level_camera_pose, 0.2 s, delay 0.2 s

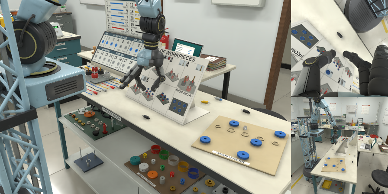R 9 424 1067, -6 100 1, -100 -6 4, 21, tips 0 -23 176, 30 115 165, 0 21 178, -30 123 159. Base. Camera 566, 0 41 91, 100 1 0
R502606517494600501400494504021t500500500i500500500m500500500r500500500 B500500500

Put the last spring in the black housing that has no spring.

R527607492494600501401494510020i500508494r500503497
